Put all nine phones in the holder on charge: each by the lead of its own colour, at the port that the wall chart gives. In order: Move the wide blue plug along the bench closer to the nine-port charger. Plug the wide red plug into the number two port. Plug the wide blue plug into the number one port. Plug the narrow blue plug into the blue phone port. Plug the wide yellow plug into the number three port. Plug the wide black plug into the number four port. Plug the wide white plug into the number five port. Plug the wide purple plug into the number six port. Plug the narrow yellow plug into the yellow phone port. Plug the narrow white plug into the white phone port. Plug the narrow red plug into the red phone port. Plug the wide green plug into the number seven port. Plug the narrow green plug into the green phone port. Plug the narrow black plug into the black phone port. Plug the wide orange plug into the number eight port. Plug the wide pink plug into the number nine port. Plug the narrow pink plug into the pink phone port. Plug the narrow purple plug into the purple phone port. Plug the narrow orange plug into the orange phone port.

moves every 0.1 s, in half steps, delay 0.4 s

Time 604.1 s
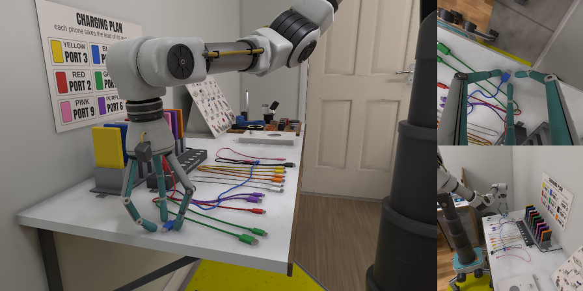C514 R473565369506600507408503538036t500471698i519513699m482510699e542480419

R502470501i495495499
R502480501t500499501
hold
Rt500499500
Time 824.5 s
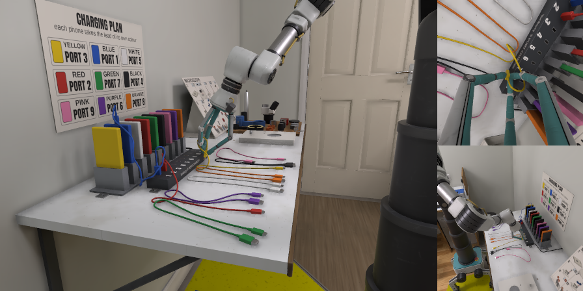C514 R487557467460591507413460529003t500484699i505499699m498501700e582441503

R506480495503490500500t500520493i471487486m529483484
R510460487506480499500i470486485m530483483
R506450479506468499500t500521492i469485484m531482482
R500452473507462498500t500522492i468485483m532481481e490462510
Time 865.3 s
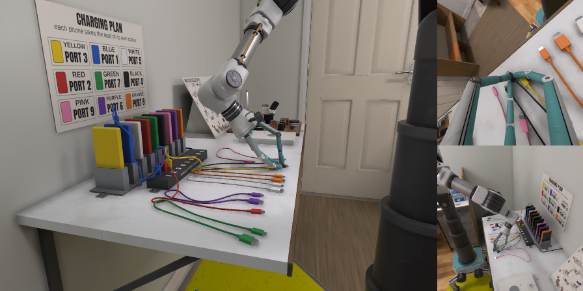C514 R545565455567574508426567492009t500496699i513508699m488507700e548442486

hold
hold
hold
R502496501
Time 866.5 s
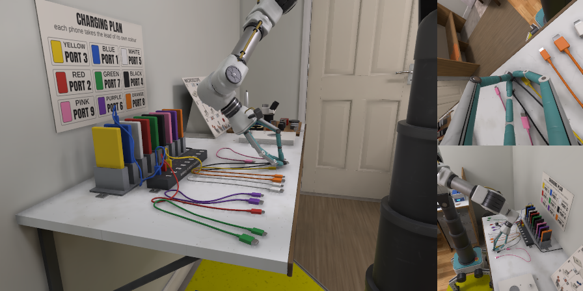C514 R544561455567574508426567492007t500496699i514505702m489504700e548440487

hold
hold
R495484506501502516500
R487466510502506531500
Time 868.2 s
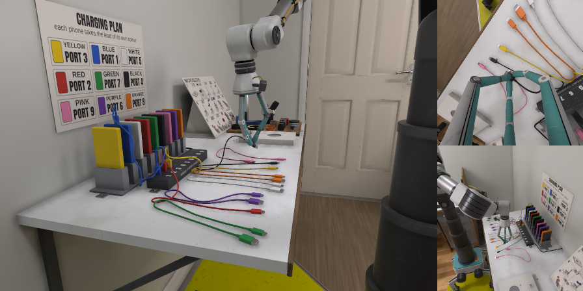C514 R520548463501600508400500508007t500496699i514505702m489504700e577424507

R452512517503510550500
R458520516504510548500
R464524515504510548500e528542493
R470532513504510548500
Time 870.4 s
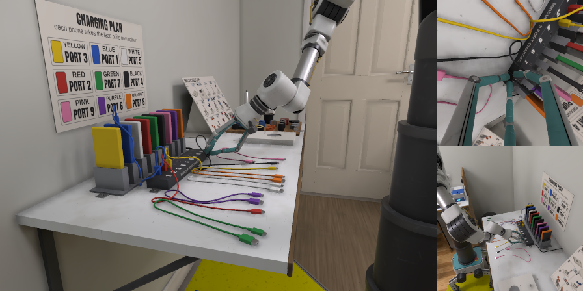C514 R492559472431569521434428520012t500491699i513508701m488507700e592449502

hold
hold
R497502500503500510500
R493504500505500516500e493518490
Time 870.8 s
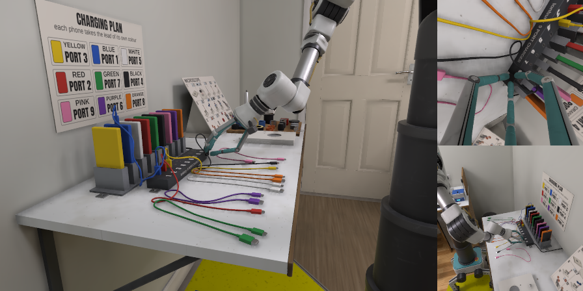C514 R492559472431569521434428520012t500491699i513508701m489507699e592449502

R488504499505500516500
R484502501
R485500504
R486500505
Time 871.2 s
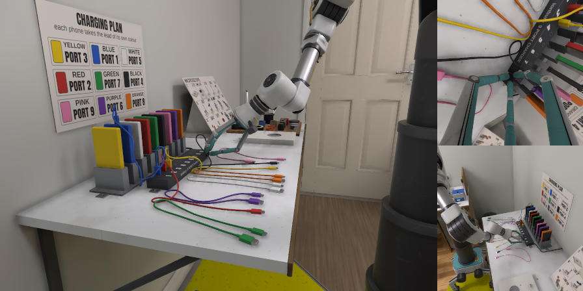C514 R491559472428566521436425519012t500491700i513508701m489507699e592450501

hold
Rt500501500i495499499m503499500
Ri492499499m504499500
Rt500503500i489499498m507499500
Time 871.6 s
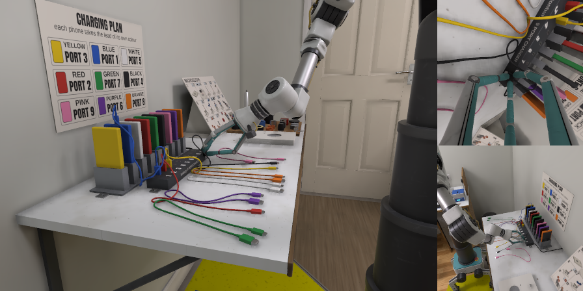C514 R489559472426563522440422518011t500491700i513506700m489506699e591452500

Rt500504499i487500497m509499499
Rt500505499i485501496m512500498
Rt500506498i497505498m501504499
Ri502507499m497506499
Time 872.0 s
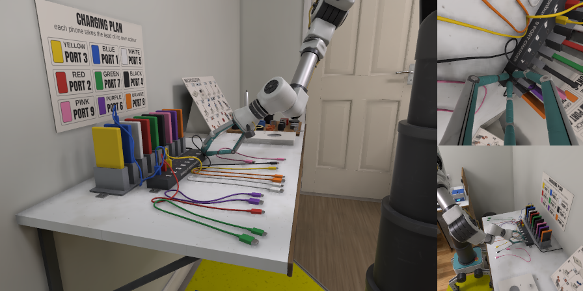C514 R488559472426563522439423518011t500490700i512505700m488505700e591452500

Rt500505498i504505499
Rt500503498i508503500m495504499
Rt500501499i507499501m495500500
Rt500500499i503497501m497498501
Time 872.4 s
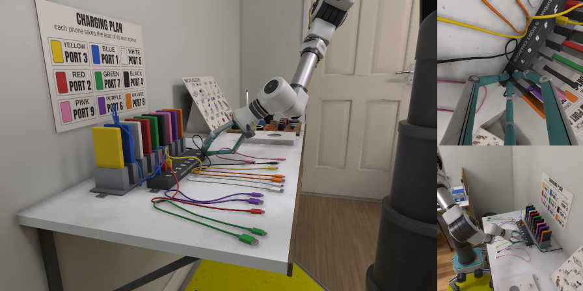C514 R489559472426563522439423518012t500492699i512508700m487507701e591452500

Rt500499501i499497501
Rt500499502
Rt500501502m501499500
Rt500503501
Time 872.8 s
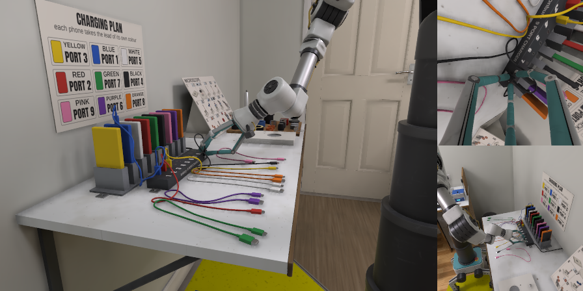C514 R488559472426563522439423518022t500491698i520510700m481510701e591452500

Rt500504500
R496502502t500505499
Rt500505497
Rt500504497
Rt500502498i505505499m495505499
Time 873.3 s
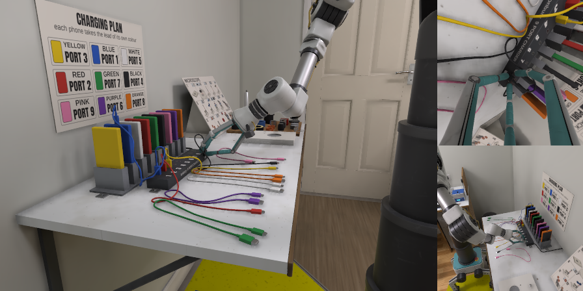C514 R488559472426563522439423518020t500491701i518509701m481509701e591452500

Rt500502498
Rt500502499
Rt500502500
Rt500502501
Rt500503502
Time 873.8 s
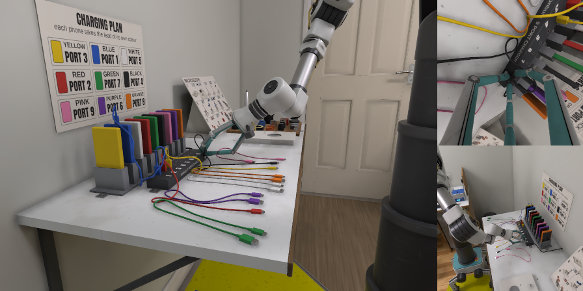C514 R488559472426563522439423518026t500491699i522512700m478513700e591452500

hold
hold
Rt500503499
Rt500503498
Rt500501498
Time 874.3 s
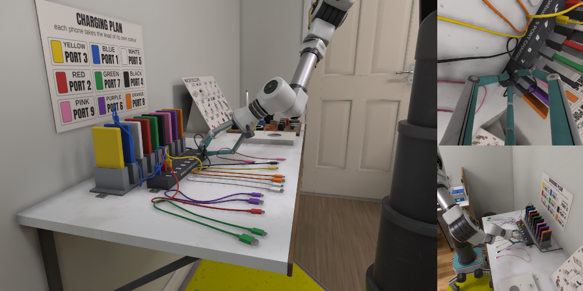C514 R488559472426563522439423518029t500491701i523513700m477514700e591452500

Rt500499498
Rt500500498
hold
R499500502498500499500t500502500
R495498504497500488500t500504502
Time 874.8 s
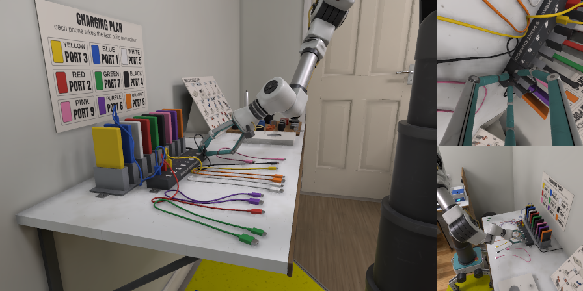C514 R488559472426563522439423518029t500490699i523513700m477514700e591452500

R491498506492500477500
R482494507490500467500t500504502
R478492509489500464500t500505500
R476492509490500463500t500505499
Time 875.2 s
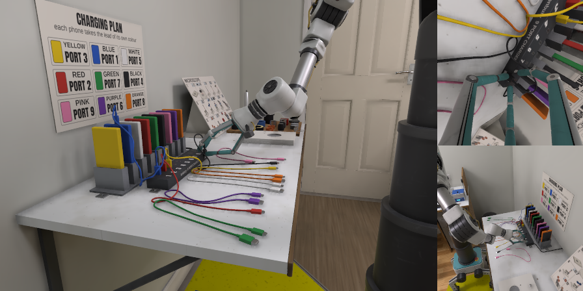C514 R488559472427565522438424519029t500491699i523513700m477514700e591451500

R476492509490500463500t500506497e434448505
R473492510489502462500t500504497
R473492510489502464500t500505497
R480494507494500475500t500510496
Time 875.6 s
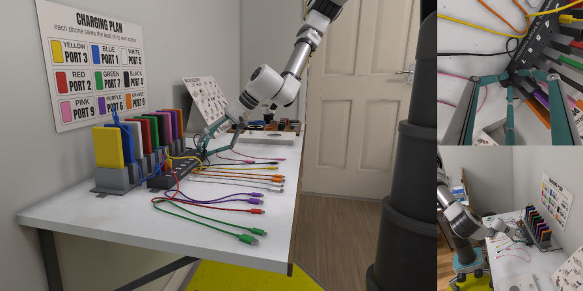C514 R487559473444581516422442523031t500488702i523513700m477514700e586444503

R488496503497500488500t500514496
R492498504t500514496
hold
Rt500514496
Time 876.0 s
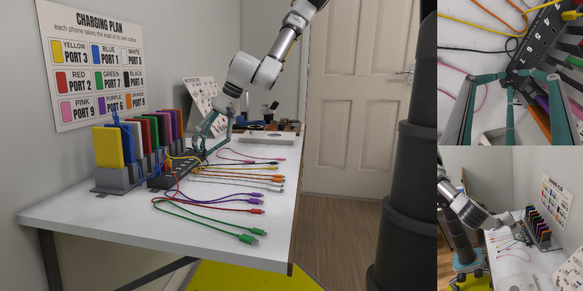C514 R485559473461591511413459527034t500484701i523513700m477514700e576436503

Rt500504499i497499500m503498500
Ri496497500m505497500
R493496502i496497500m505497500
Rt500505498i496497500m505497500
Ri495498500m505497500
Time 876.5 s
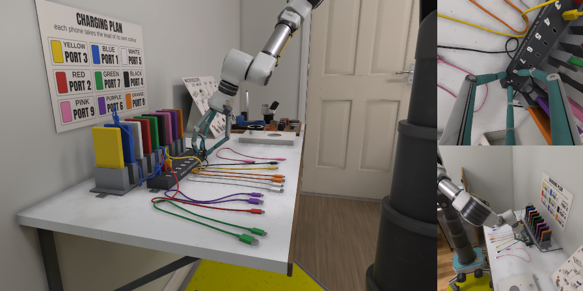C514 R486559473462592511412460527033t500484701i523513700m477514700e574435503

Ri495498500m505497500
Rt500505499i496498500m505497500
Ri496497500m505497500
Ri496497500m505497500
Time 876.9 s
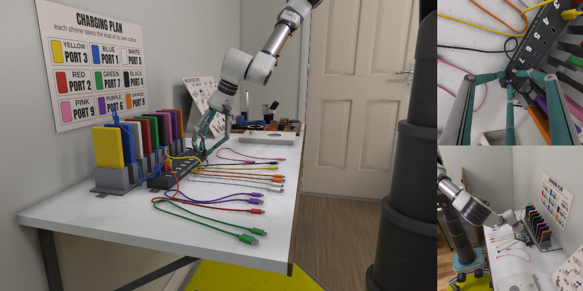C514 R485558473461592511412460527025t500481701i517509700m484509700e574435503

Rt500505498i496498500m505497500
Ri495498500m505497500
R500500500i496498500m505497499
R503500500t500504499i496498500m505497500
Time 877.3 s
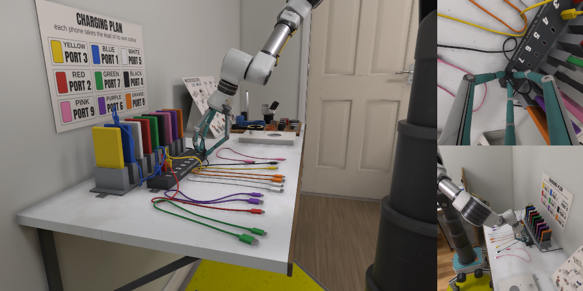C514 R485558473461592511413460527017t500480701i512507700m490506700e574435503

R506498499t500503499i496497500m505497500
R506498499i495497500m505497500
R507498498i494497499
R508500499i493497499
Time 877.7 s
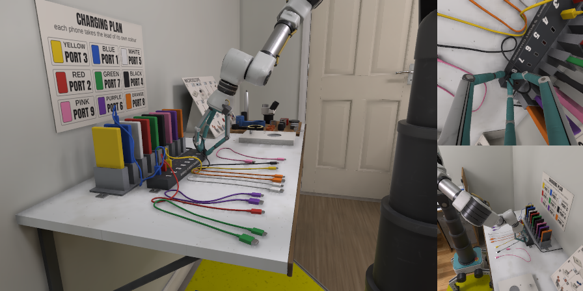C514 R485558473461591511413460527009t500480701i507504700m496502700e574435503

R510500497t500509497i488494495m513494494
R512498497t500510497i487494494m515493493
R514498495t500510497i486493493m516493493
R514498495t500510497i485493493m517492492
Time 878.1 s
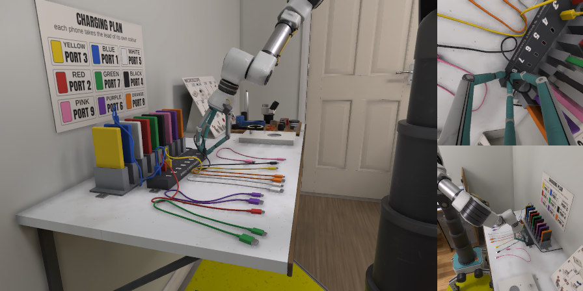C514 R485558473461591512413459527006t500481700i506502701m496501701e575435503

R512498497t500511497i483492493m518491492
R511498498t500512496i482491492m519490491
R510498500t500513496i481491491m521490490
Rt500514495i479490490m522489489
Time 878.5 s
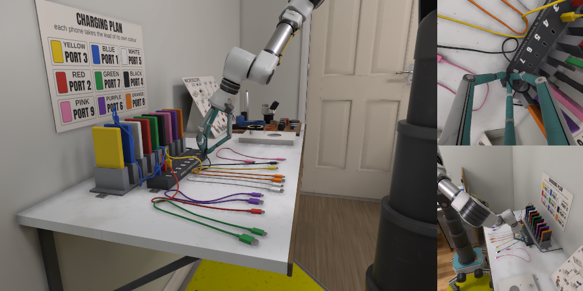C514 R487557473461591512413459527003t500484699i505501700m497500701e577435504

Rt500515495i478489489m523488488
Rt500516494i477488488m525487487
Rt500517494i476488487m526486486
R502498497500498500500t500518494i474487487m527486486
